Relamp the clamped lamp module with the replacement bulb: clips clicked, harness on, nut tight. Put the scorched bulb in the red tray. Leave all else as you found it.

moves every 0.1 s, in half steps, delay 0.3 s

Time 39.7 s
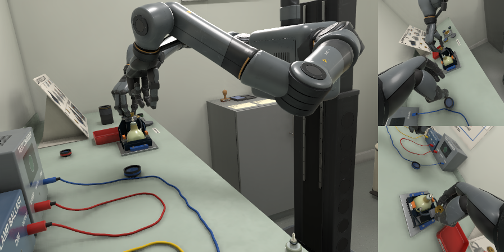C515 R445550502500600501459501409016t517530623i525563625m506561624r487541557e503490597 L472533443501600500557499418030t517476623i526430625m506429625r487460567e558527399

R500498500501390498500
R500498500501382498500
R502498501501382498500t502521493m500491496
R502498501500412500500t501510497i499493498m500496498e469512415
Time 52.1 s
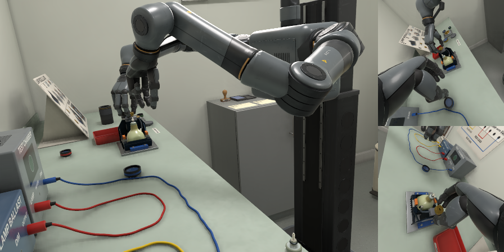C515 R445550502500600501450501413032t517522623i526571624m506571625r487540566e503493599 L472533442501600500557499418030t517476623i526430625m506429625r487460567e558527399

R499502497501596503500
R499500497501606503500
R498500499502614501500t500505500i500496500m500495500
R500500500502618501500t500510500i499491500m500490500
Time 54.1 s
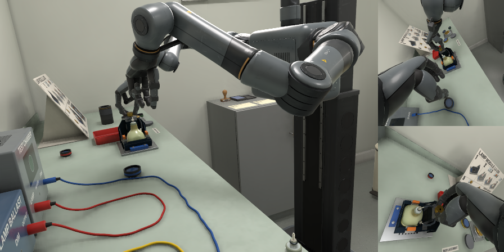C515 R445550502501600501401501489016t517530623i525564624m506562624r487541558e498489591 L472533443501600500557499418030t517476623i526430625m506429625r487460567e558527399

R498498499497410501500
R500498500498416499500
R499498497500420500500
R499498497500418500500
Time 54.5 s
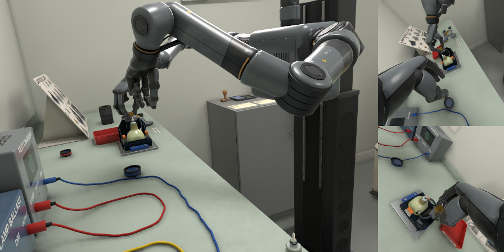C515 R445550502500600501434500425016t517531623i525565624m506562624r487542557e504489598 L472533443501600500557499418030t517476623i526430625m506429625r487460567e558527399

R501498498500414500500e468538472
R501498498500406500500
R501498498501396498500
R501498496501386498500
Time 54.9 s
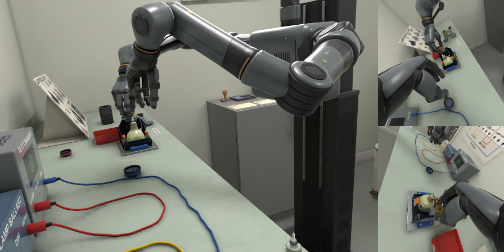C515 R445550502499600500482500402016t517531623i525565624m506562624r487542557e502490596 L472533443501600500557499418030t517476623i526430625m506429625r487460567e558527399

R503498499501382498500
R503498499503394499500t501514496i499492498m500495498r500501499e464516400 L500500500
R504498500502434501500t500504499i500498499m500498499r500501500
R504498500t500499500i500501500m500501500r500499500
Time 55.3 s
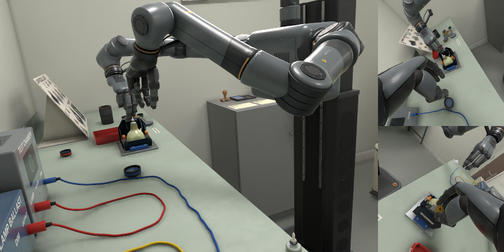C515 R444550502500600499566499425016t517531623i525565624m506562624r487542557e489502578 L472533443501600500557499418030t517476623i526430625m506429625r487460567e558527399

Rt500499500i500502500m500502500r500499501
Rt500499499i500503500m500503500 L502498501
R502500501503500499500t500499499i500503500m500503500
Rt500496500i500505500m500506500r500500502
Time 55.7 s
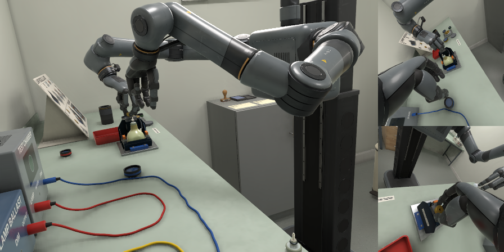C515 R444550502500600499585500447020t517528623i525566624m506563624r487542557e487502570 L472533443501600500557499418030t517476623i526430625m506429625r487460567e558527399

R500500500t500495500i500503500r500499505
Rt500496501m500504501r500499505
Rr500499506
R500500500500512500500t500500501r500499505
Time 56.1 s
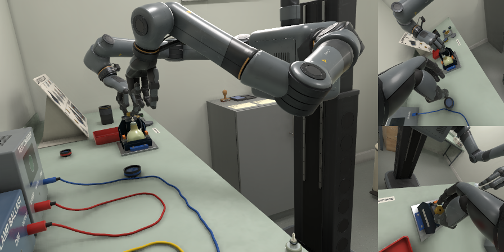C515 R444550502500600500585500447027t517525623i526570624m506568624r487542558e487502569 L472533443501600500557499418030t517476623i526430625m506429625r487460567e558527399

R500500500500554500500i500501500m500501500e516486552
R501500503502596501500r500500502
R500498504499614502500
R501498503497616501500e555464595
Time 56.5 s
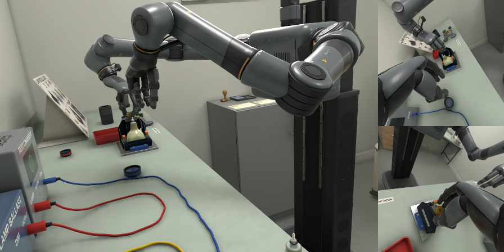C515 R444550501500600500574500433032t516522624i526570624m506571625r487540566e488501574 L472533442501600500557499418030t517476623i526430625m506429625r487460567e558527399

R502498501498604499500
R503498499498594499500
R501500496499588502500
R501500498499584502500
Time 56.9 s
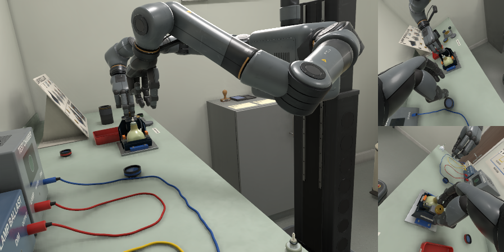C515 R444550502500600501501501400032t517523624i526571624m506571625r487540567e498494593 L472533443501600500557499418030t517476623i526430625m506429625r487460567e558527399

R503498499497580501500
R503500499497584501500
R503500499499590502500
R501500498501594503500
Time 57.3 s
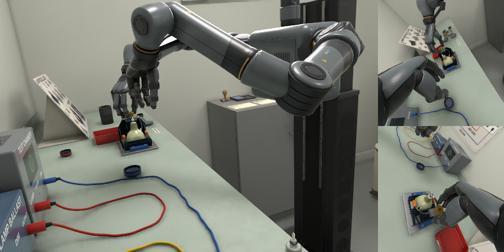C515 R445550502501600501441501419032t517523624i526571624m506571625r487540567e504491598 L472533443501600500557499418030t517476623i526430625m506429625r487460567e558527399

R498500499502604501500
R498500499500614500500t500504500i500499500m500497500
R499500497501618503500t500509500i499493500m500492500
R501500498504618501500t500506500i499489500m500489500
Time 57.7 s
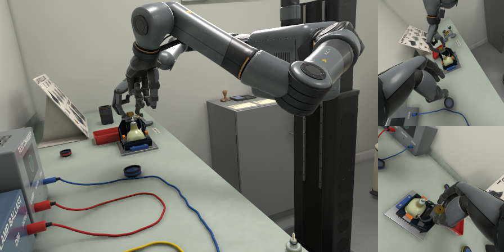C515 R445550502501600500402501478032t517523624i526571624m506571625r487540567e499493594 L472533443501600500557499418030t517476623i526430625m506429625r487460567e558527399

R501498498503620499500t500505500i499490500m500495500e458502395
R500498500503610499500t501499499i500496500m500495500e474470402
R502498501504568500500t502510497i500499499m500497498r500500499e490462434
R502496501504516501500t503520494i500495498m500493497r500500497e502466477
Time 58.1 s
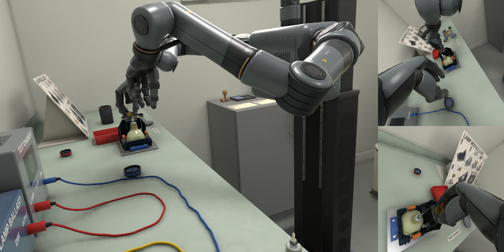C515 R445550501500600498422501563019t516527624i525564625m506563625r487540567e489496575 L472533443501600500557499418030t517476623i526430625m506429625r487460567e558527399

R502498501502454501500t503527492i499491497m500490495
R501498503500406500500t502521493i499492497m500491496r500500497e525484572
R500498504498386499500t502522493i499490497m500490496r500500497
R499498504500382500500t502522492i499489496m500489495r500500497
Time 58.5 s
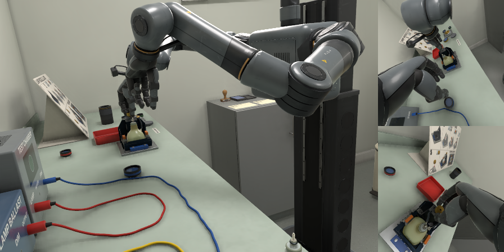C515 R445550501500600500432500573016t517530623i525564625m506563625r487540564e489489569 L472533442501600500557499418030t517476623i526430625m506429625r487460567e558527399

R499498502500380500500r500500497
R499498502500384500500m500490495r500500497
R499496502499392502500
R499496502497402501500r500501497
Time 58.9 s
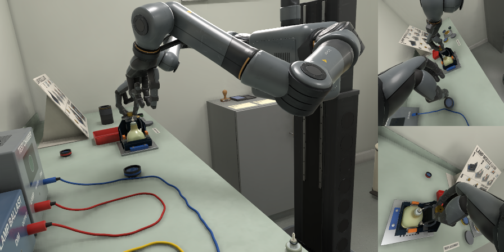C515 R445550501500600500400500507016t517531623i525564624m506562624r487540561e495489585 L472533443501600500557499418030t517476623i526430625m506429625r487460567e558527399

R499496502498410499500
R497498501500418500500
R497498501500420500500t501521493r500501499
R498496499500418500500
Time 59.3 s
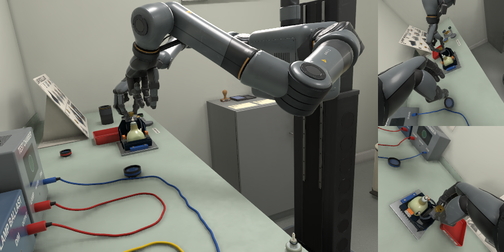C515 R445550502500600501430501428016t517531623i525564624m506563624r487541558e504489598 L472533443501600500557499418030t517476623i526430625m506429625r487460567e558527399

R498496499498414499500e471532476
R499496497498408499500e462550466
R498498499498400499500
R501498498498390499500
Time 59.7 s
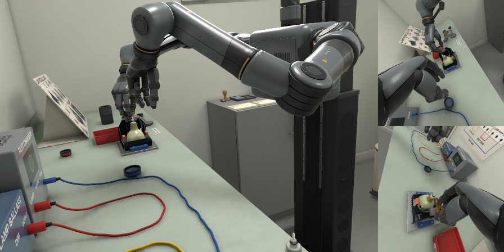C515 R445550502500600501485501401016t517531623i525564624m506562624r487542557e500492595 L472533443501600500557499418030t517476623i526430625m506429625r487460567e558527399

R501498498501382498500
R501498498501382498500t501518494i499490497m500491496r500501500e454520387
R501496498501420498500t501508498i500496499m500496499
R503496499500468500500t500499500i500501500m500501500r500499500
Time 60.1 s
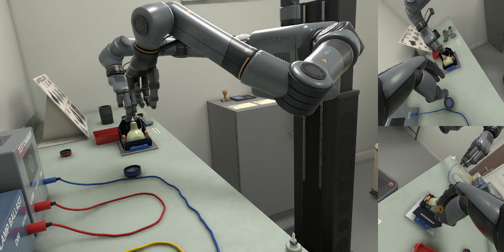C515 R444550502499600500551500414016t516531623i525564624m506563624r487542557e493499585 L472533443501600500557499418030t517476623i526430625m506429625r487460567e558527399

R504498500500492500500r500499500
R502500501t500499500i500502500m500502500
Rt500499500i500503500m500502500
Rt501496500i500505500m500505500
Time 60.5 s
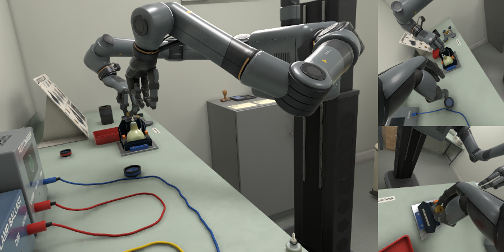C515 R444549502499600500585500447019t516529624i525565624m506564624r487542557e487502570 L472533443501600500557499418030t517476623i526430625m506429625r487460567e558527399

Rt501493500i501505500m500506500r500499505
Rt501495500i500503500
Rr500499505
R500500500500504500500r500500506
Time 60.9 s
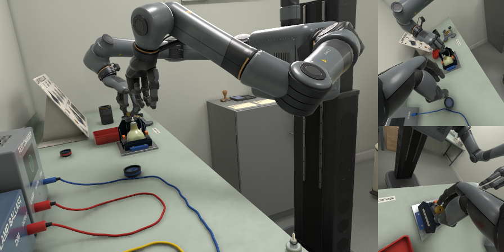C515 R444550502500600500585500447028t516525624i526570624m506569624r487541557e487502569 L472533443501600500557499418030t517476623i526430625m506429625r487460567e558527399

R500500500500540500500
R500500500500586500500r500500504
R501498503499612502500e545472604
R503496503497618501500
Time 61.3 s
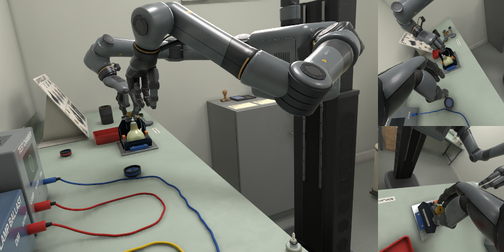C515 R444550502500600500582500443032t517522624i526571624m506571625r487540564e487502570 L472533442501600500557499418030t517476623i526430625m506429625r487460567e558527399

R502496501497608501500
R501500498498598499500
R501500498498592499500
R503500497497586501500 L501500498
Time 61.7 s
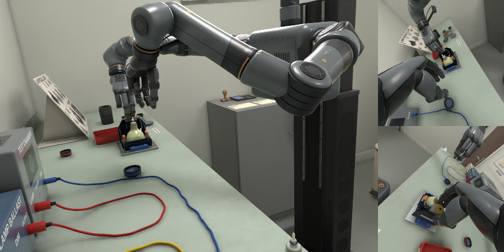C515 R444550503500600501506501400032t517522624i526571624m506571625r487540567e498496592 L472533443501600500557499418030t517476623i526430625m506429625r487460567e558527399

R503498497499584502500
R503498499499588502500 L499500502
R501500498499590502500
R501500498499594502500 L500500500
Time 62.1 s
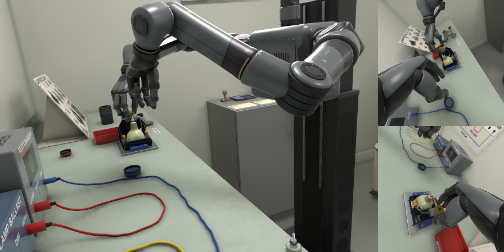C515 R445550502501600501443501418032t517522624i526571624m506571625r487540567e503493599 L472533443501600500557499418030t517476623i526430625m506429625r487460567e558527399

R498500499499604502500
R498498499501614503500t500503500i500499500m500498500
R499498497501618503500t500508500i499493500m500492500
R499498497502618501500t500511500i499489500m500489500
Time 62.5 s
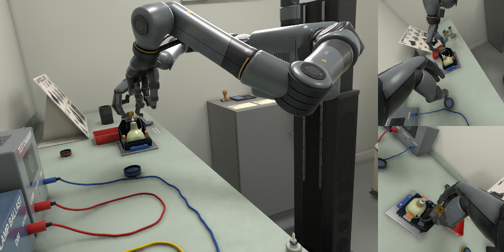C515 R445550502501600500403501476032t517522624i526571624m506571625r487540567e499495594 L472533443501600500557499418030t517476623i526430625m506429625r487460567e558527399

R500500500503618499500t500503500i500499500m500499500e457504397
R503500499504614500500t501509497i500498499m500498498r500500498e471470398
R502498501504574501500t502517494i500495498m500496497r500500497e487466430
R500496500504528501500t503522492i499491497m500491496 L500500500
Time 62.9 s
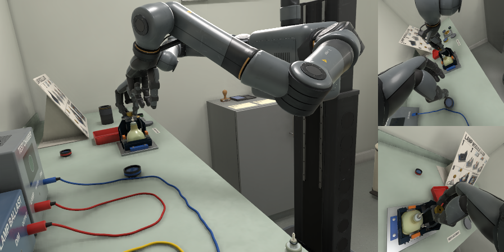C515 R445550501501600498420502560019t516528624i525565625m506563625r487540567e489498576 L472533443501600500557499418030t517476623i526430625m506429625r487460567e558527399

R499498504502506501500i499490497r500500497
Ri499489497m500491497r500500497
R499498502500496500500t502517495m500493498
R497498501500458500500t502519494r500500497e514472531
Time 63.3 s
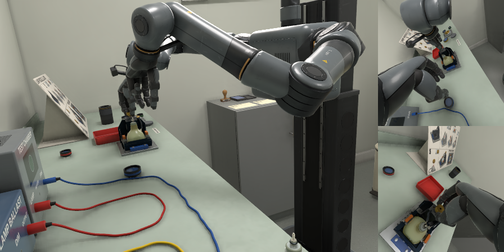C515 R445550501500600500444500583016t516532622i525566624m506563623r487540564e487494567 L472533442501600500557499418030t517476623i526430625m506429625r487460567e558527399

R497500501500412500500t503520493m500492497
R500498504500388500500t504519494i499492497m500493497r500500497
R500500504500386500500t505521493i499491497m500492497r500501497
R499500502500386500500
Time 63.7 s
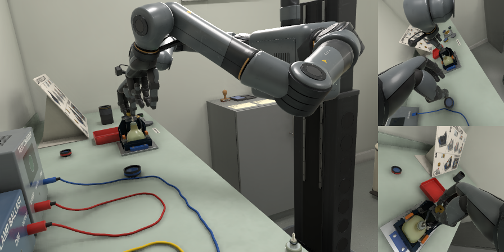C515 R445550501500600500421500561016t515531623i525564624m506563624r487541560e490490574 L472533442501600500557499418030t517476623i526430625m506429625r487460567e558527399

R497498501500384500500i499490497m500493497
R498496499497392501500r500501499 L501500498
R500496496497398501500e534488539
R500496494497406501500t499517494m500498499r500501499
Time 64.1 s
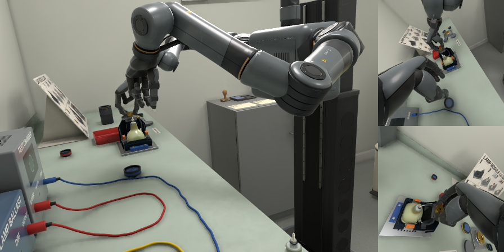C515 R445550502501600501402501480016t519531623i525565624m506560623r487541557e499491593 L472533443501600500557499418030t517476623i526430625m506429625r487460567e558527399

R501496492498414499500t498514495i499489497m500501500
R503498493498416499500t498517494i499487496m500501500 L502500494
R506498491500416500500t500518494i499486496m500499500
R505498493500414500500t501519493m500497499e470528473
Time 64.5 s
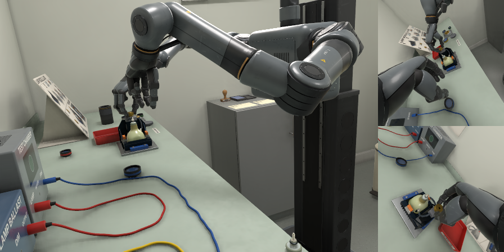C515 R444550503500600501433501426014t519532623i525567624m506558622r486542556e504489598 L472533443501600500556499417030t517476623i526430625m506429625r487460567e558527399

R505498493499410497500m500495498e463552468
R506498496499402497500m500497498e453554449 L502500501
R509498495501398498500
R512498498501432498500t502520493i499484495m500498499 L502498501
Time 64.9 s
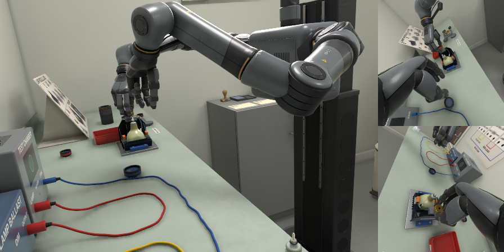C515 R444550502499600501489501401014t517532623i525567624m506559623r486543556e501491595 L472533442501600500557499418030t517476623i526430625m506429625r487460567e558527399

R513496501501474496500
R511486500t504520493m500500501
R511474500
R512466498
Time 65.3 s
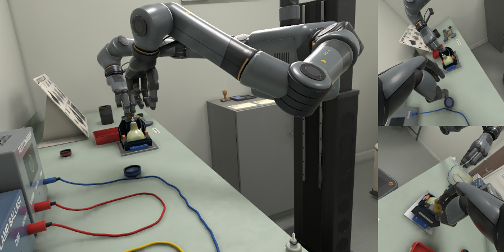C515 R443550502499600499545500410012t515533622i525566624m506557621r486543556e492500584 L472533442501600500557499418030t517476623i526430625m506429625r487460567e558527399

R511464500i499483495m500497499
R506484502t502507498i500497500m500495498
Rt502507498i500496500m500495498 L498502499
Rt499491505i500503503m500501503r500498511
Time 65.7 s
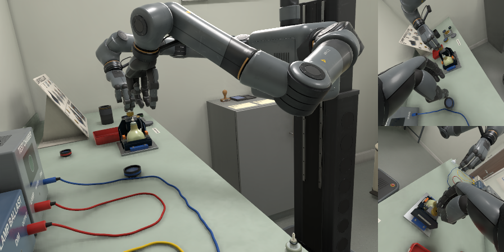C515 R445544502499600500545500411000t517546618i524556622m506557622r486543556e492499584 L472532443501600500557499418030t517476623i526430625m506429625r487460567e558526399

R500500500t499492505i500501502m500501503
Rt499494504i500499501m500500502
Rt500501502i500496500m500496501r500500503
Ri500495500m500496500
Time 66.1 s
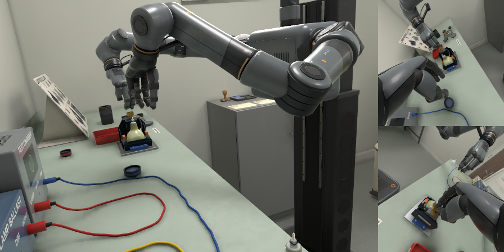C515 R444544502500600500545500411000t517541622i524558624m506556624r487540564e492499584 L472533443501600500557499418030t517476623i526430625m506429625r487460567e558527399

R501498498i500495500
Rt501508498i500497499m500497499r500500499
Rt502514495i500494497m500494497r500500497
Rt502517493i499492496m500492496
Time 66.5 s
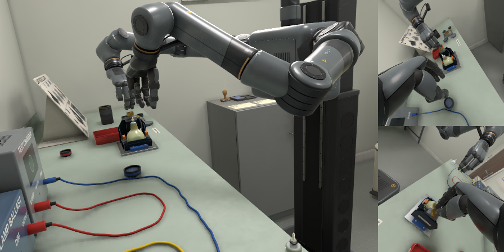C515 R444544502500600500545500411000t517541624i524554625m506552625r487540567e492499584 L472533443501600500557499418030t517476623i526430625m506429625r487460567e558527399

Rt503519491i499490496m500491495r500500497
Rt503522490i499488496m500490495r500500497
Rt503517492i499491496m500493496r500500498
Rt501500498i500503499m500506499r500500501
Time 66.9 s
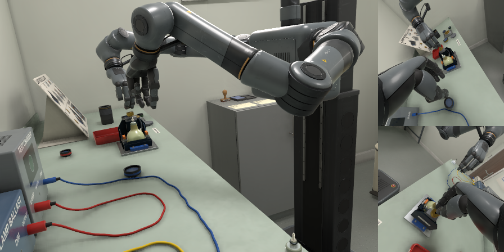C515 R445543502500600500545500411000t517545623i524554624m506550624r487540564e492499584 L472533443501600500557499418030t517476623i526430625m506429625r487460567e558527399

Rt500481501i502519501m500520501r500500504
Rt500474501i502521501r500500504
Rm500519502r500500503
hold
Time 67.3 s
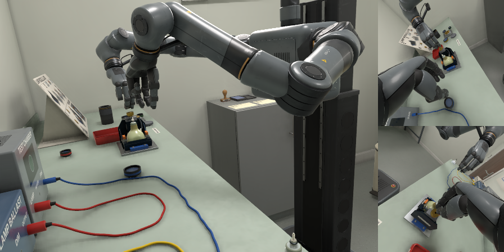C515 R445543502500600500545500411000t517542622i525558624m506556623r487540564e492499584 L472533443501600500557499418030t517476623i526430625m506429625r487460567e558527399

hold
hold
hold
hold
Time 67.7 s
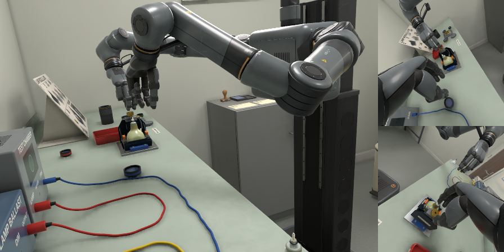C515 R445543502500600500545500411039t517519623i526575625m506574625r487540567e492499584 L472533443501600500557499418030t517476623i526430625m506429625r487460567e558527399

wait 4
R500502500
hold
hold
hold
R500500500500514500500t500501500i500499499m500499499
R500500500500530500500
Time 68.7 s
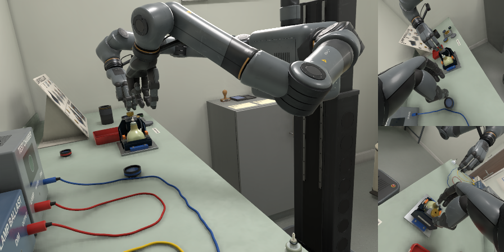C515 R445544502500600500545500411040t517519623i526575625m506575625r487540567e492499584 L472533443501600500557499418030t517476623i526430625m506429625r487460567e558527399

R501500503500544500500m500499500
R501502503500554500500e529478541
R502504501500566500500
R500502500499574502500
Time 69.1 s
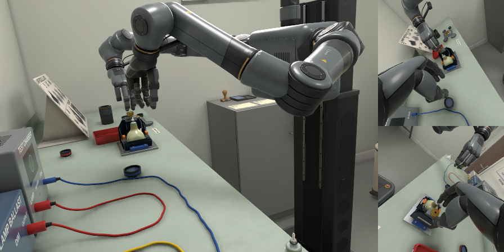C515 R444544502500600500527500404038t517519623i526574624m506574624r487540567e495498588 L472533443501600500557499418030t517476623i526430625m506429625r487460567e558527399

R500502500499576502500
R500502500497578501500
R501502498497578501500
R503502499500576500500
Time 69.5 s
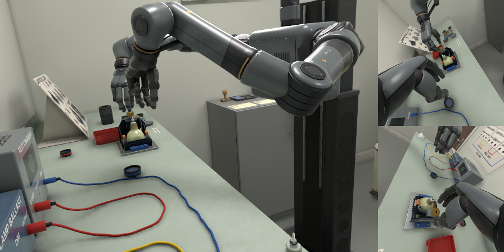C515 R445545502500600501474501404038t517520623i526574624m506574625r487540567e502493597 L472533443501600500557499418030t517476623i526430625m506429625r487460567e558527399

R501502498500576500500
R501504498500578500500
R500504500502578501500e481500477
R500502500501578503500
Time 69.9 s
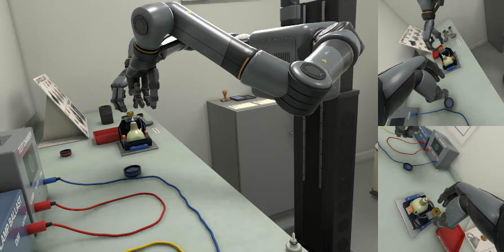C515 R445545502501600500425500434038t517520623i526574624m506574625r487540567e504492599 L472533443501600500557499418030t517476623i526430625m506429625r487460567e558527399

R498502499501578503500
R498504499500578500500
R498504499500574500500
R500502500503568499500
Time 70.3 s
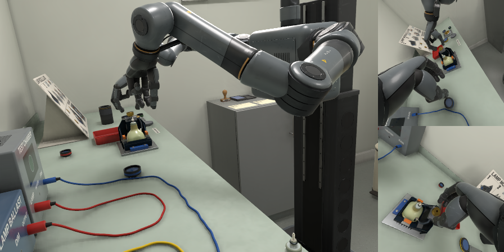C515 R445546502500600500401500487038t517520623i526574624m506574625r487540567e499493593 L472533443501600500557499418030t517476623i526430625m506429625r487460567e558527399

R502502501503558499500e474500447
R503504499503546499500
R501512498502528501500
R500522500500514500500t500502500i500498500m500497500
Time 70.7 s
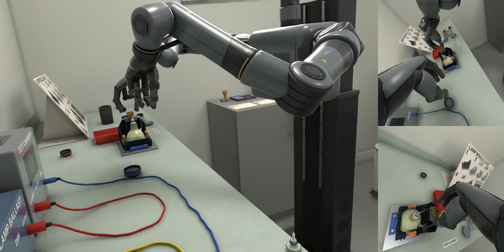C515 R445546501500600499407500537038t517520623i526574624m506574625r487540567e492494582 L472533443501600500557499418030t517476623i526430625m506429625r487460567e558527399

R499516502t500505500i500496500m500495500
Rm500495500
Rt500504500i500496500m500495500
Rt500504500i500497500m500495500
